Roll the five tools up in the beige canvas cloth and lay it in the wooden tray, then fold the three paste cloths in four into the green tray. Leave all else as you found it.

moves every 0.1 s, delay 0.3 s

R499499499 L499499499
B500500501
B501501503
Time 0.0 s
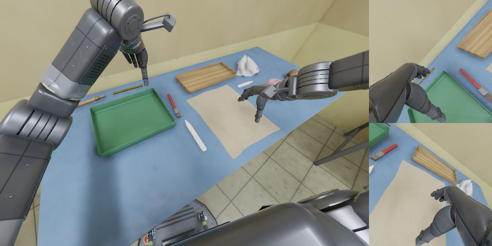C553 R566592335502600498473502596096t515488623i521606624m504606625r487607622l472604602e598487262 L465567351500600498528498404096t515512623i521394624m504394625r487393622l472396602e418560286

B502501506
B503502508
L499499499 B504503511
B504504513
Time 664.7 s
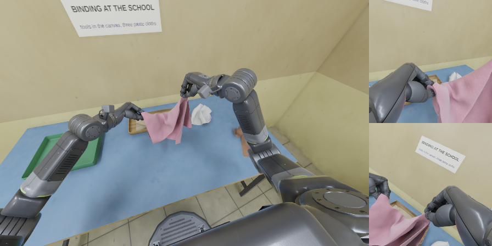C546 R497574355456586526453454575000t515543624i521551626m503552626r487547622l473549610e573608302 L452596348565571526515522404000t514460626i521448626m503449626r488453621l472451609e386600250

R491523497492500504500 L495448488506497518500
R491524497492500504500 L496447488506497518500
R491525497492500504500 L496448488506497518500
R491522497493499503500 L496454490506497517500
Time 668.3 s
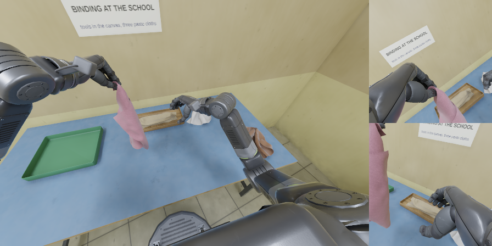C546 R488596352447584505456468584060t515509624i521584625m504584626r488585622l472587609e569619291 L443555339519588544505544410000t514460626i521448626m503450626r488453621l472451609e380572265

R504502499497500503500 L501496499
R508506500494500505500 L501493499500500501500
R513510501491500507500 L501490499501499502500e500491503
R515512502490500509500 L502489499501499502500
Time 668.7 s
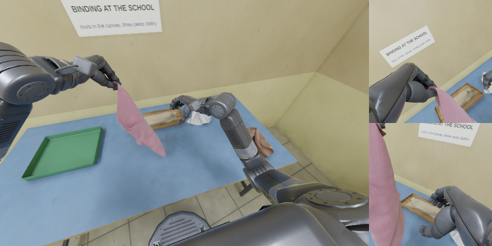C546 R488596352446584504456468584060t515509624i521584625m504584626r488585622l472587609e569619291 L443555339519588544505544410000t514460626i521448626m503450626r488453621l472451609e380572265

R516514501489499510500 L501489499502499502500
R515515501488499510500 L501488499502499502500
R514513500489500509500 L501489498501499502500
R512510500491500508500 L501490498501499502500
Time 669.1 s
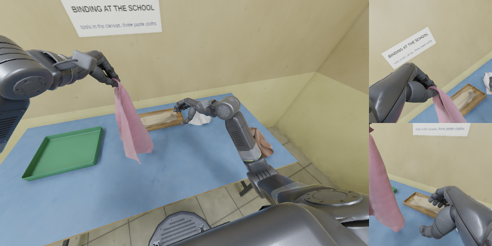C546 R493601352438578494459474588060t515509624i521584625m504584626r488585622l472587609e572621287 L443551339517588545504545411000t514460626i521448626m503450626r488453621l472451609e380569266

R509507500494500506500 L501493498
R506505500495500504500 L500494499501500501500
R503502499
R501500499
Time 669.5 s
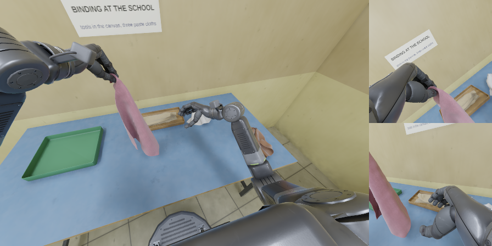C546 R498606353428568483462482591060t515509624i521584625m504584626r488585622l472587609e575623281 L443548339513587547504547412000t514460626i521448626m503450626r488453621l472451609e381566268

L500499498
hold
hold
hold
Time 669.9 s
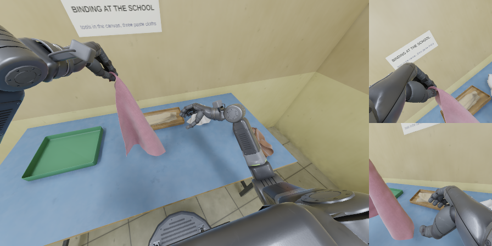C546 R499606353427566481462484591060t515509624i521584625m504584626r488585622l472587609e575623280 L443547339513587547504547412000t514460626i521448626m503450626r488453621l472451609e381565268

hold
hold
hold
L500499499
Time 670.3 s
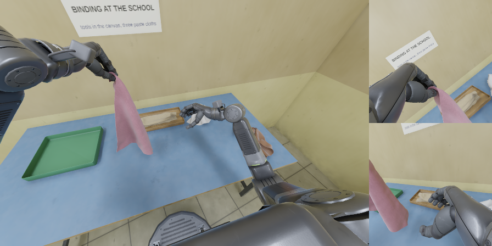C546 R499606353427566481462484591060t515509624i521584625m504584626r488585622l472587609e575623280 L443547339513587548504547412000t514460626i521448626m503450626r488453621l472451609e381566268

hold
hold
hold
hold
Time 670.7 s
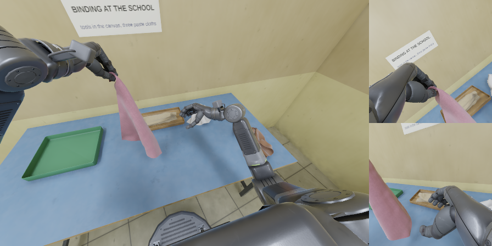C546 R499606353427566481462484591060t515509624i521584625m504584626r488585622l472587609e575623280 L443547339513587548504547412000t514460626i521448626m503450626r488453621l472451609e381566268

hold
hold
hold
hold
